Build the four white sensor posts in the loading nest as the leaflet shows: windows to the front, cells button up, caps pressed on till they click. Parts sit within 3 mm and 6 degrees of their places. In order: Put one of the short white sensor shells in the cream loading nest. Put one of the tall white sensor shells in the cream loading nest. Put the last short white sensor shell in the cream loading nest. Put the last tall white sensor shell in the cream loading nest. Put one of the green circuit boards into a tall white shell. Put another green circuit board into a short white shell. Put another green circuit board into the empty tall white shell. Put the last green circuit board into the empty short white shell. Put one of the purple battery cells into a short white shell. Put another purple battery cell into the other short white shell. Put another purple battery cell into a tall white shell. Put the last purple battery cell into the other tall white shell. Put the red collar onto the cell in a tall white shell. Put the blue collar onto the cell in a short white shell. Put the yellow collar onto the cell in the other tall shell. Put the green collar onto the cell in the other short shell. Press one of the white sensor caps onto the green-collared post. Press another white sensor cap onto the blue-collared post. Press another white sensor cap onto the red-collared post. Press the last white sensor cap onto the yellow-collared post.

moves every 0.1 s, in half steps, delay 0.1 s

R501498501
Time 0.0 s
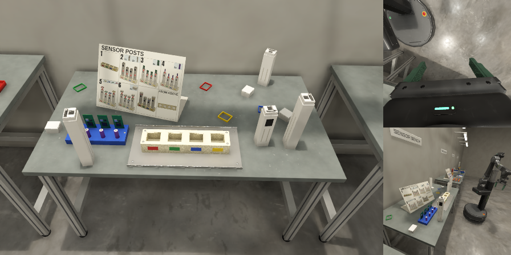C546 R555662255500600500416500446110e634562278

R501494501
R501482501e500482500
R501466501e499464499
R501454501e500456500
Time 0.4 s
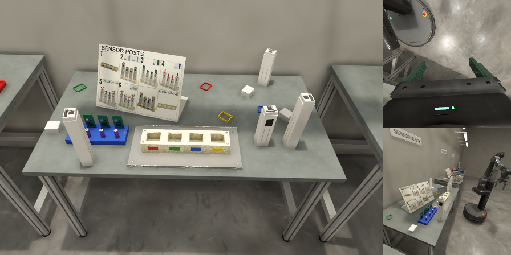C546 R555659255500600500416500446110e634560279

R501448501e503458503
R501452501e501460501
R501460501e500460500
R500460503e499460499
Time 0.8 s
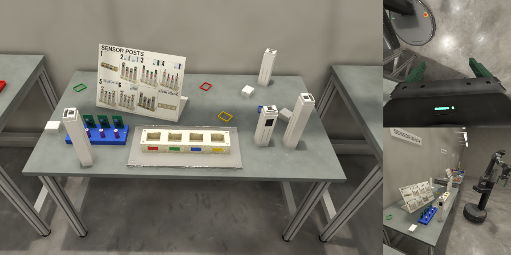C546 R555648255500600500416500446110e635551279

R500460503e499460499
R501466501e499460499
R501478501e494466497
hold
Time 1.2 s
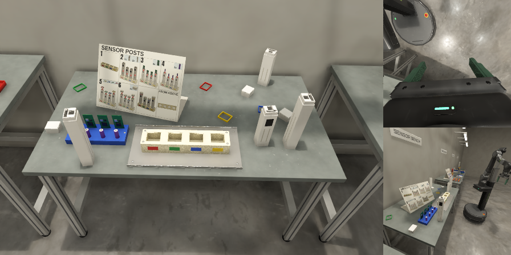C546 R555640255500600500416500446110e634542279

hold
R503498503
hold
hold
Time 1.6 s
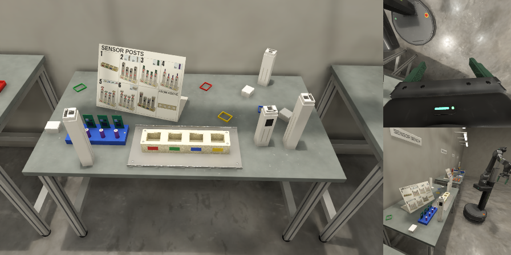C546 R555640255500600500416500446110e634540278

B501501499
B505503496
B512507491
B519512486
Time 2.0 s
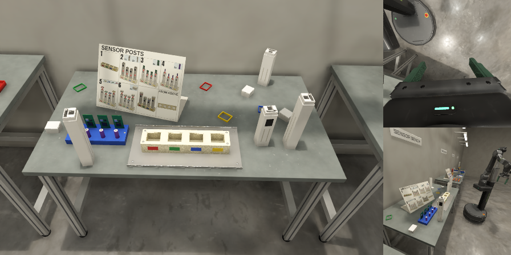C546 R553640256500600500415500447110e633540279

B525516481
B532519476
B538522472
B543525468
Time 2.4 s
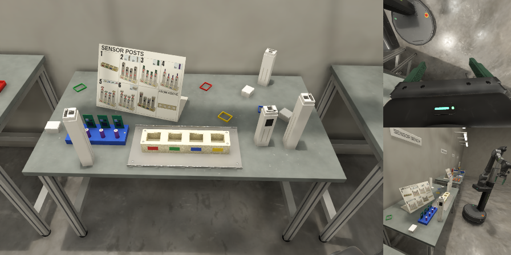C546 R539640270500600500412500452110e622540287

B547528465
B551530462
B554532459
B557533457
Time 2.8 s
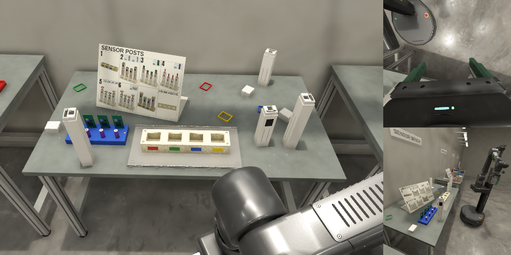C546 R516640297500600500407500462110e601540303

B559534456
B560534456
B560534456
B559534456
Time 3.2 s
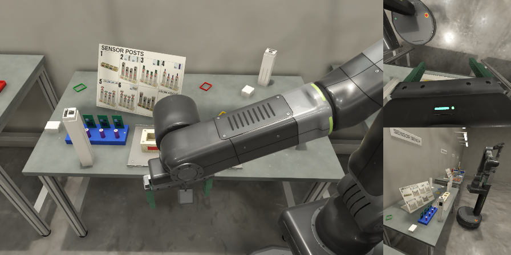C546 R493640332500600500403500475110e579540326

B557533457
B554532459
B551530462
B547528465
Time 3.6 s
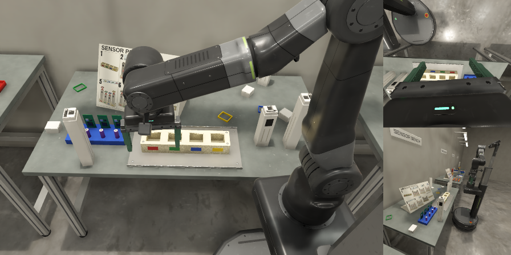C546 R476640369500600500401500488110e560540352

B542525469
B537522472
B531518476
B525515481
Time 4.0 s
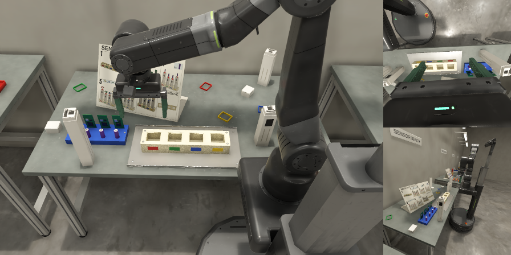C546 R467640397500600500400500498110e548540373

B519511486
B512507491
hold
hold
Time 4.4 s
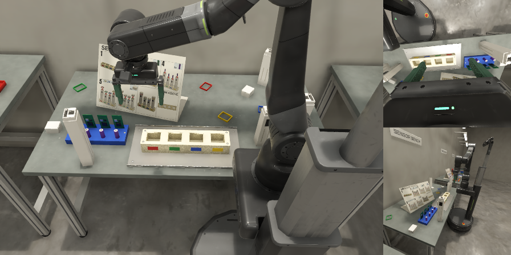C546 R464640408500600500400500502110e544540383

hold
hold
hold
hold
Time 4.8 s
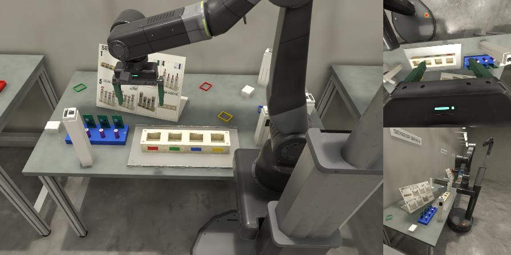C546 R464640407500600500400500501110e543540383

hold
R518504507500500500471
R540510514
R568518524500498500500
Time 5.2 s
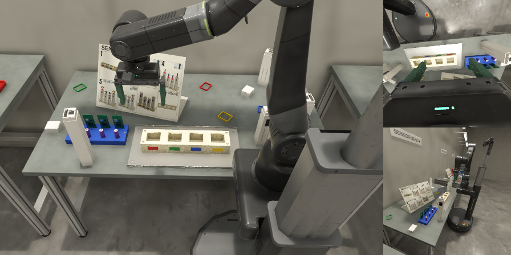C546 R467641408500600500400500501110e544540383

R592526534500496500500
R605534544
R611540549500498500500
R614540549500496500500
